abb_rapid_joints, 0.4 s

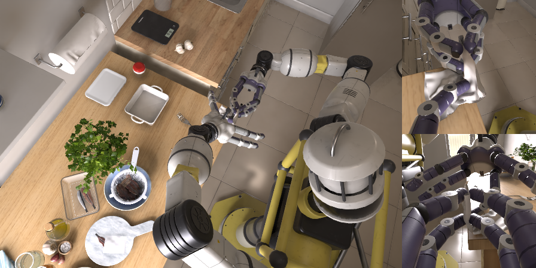R joints 123 112 -139 120 164 -69 -7, 389 -419 58, 12 99 0, 99 -12 -4, 0, tips 29 -13 236, 29 12 236, -29 9 236, -29 -15 236. L joints 124 -9 -126 100 -140 -26 -21, 392 -373 45, -36 -75 -56, -91 41 4, 202, tips 29 158 208, 29 -164 206, -29 -9 236, -29 164 206. Torso joints 522. Camera 462 322 1295, 4 -40 -91, -93 -35 11
T_ROB_R: MoveAbsJ [123.2,112.4,-138.7,120.3,163.9,-68.9,-7.2], vmax, fine, tool0;
T_ROB_R: g_MoveTo 0.0;
T_ROB_R: Set_thumb [28.6,-13.0,235.8];
T_ROB_R: Set_index [29.5,11.7,236.2];
T_ROB_R: Set_middle [-29.5,9.2,236.2];
T_ROB_R: Set_ring [-29.5,-15.3,235.8];
T_ROB_L: MoveAbsJ [124.4,-8.9,-126.1,100.3,-139.5,-25.8,-21.0], vmax, fine, tool0;
T_ROB_L: g_MoveTo 201.7;
T_ROB_L: Set_thumb [29.5,158.1,208.3];
T_ROB_L: Set_index [29.5,-164.2,205.8];
T_ROB_L: Set_middle [-29.5,-9.4,236.1];
T_ROB_L: Set_ring [-29.5,164.0,206.1];
Set_torso [521.7];

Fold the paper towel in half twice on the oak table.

T_ROB_R: MoveAbsJ [124.4,112.3,-139.8,119.9,164.1,-68.3,2.0], vmax, fine, tool0;
T_ROB_R: Set_thumb [29.1,4.9,227.8];
T_ROB_R: Set_index [29.5,-15.1,224.2];
T_ROB_R: Set_middle [-29.5,-15.7,224.3];
T_ROB_R: Set_ring [-29.5,8.6,225.2];
T_ROB_L: MoveAbsJ [124.2,-9.2,-126.3,100.2,-139.6,-26.0,-20.9], vmax, fine, tool0;
T_ROB_L: Set_thumb [29.5,158.2,208.3];
T_ROB_L: Set_index [29.5,-164.1,205.8];
T_ROB_L: Set_middle [-29.5,-8.3,235.1];
T_ROB_L: Set_ring [-29.5,163.7,205.8];
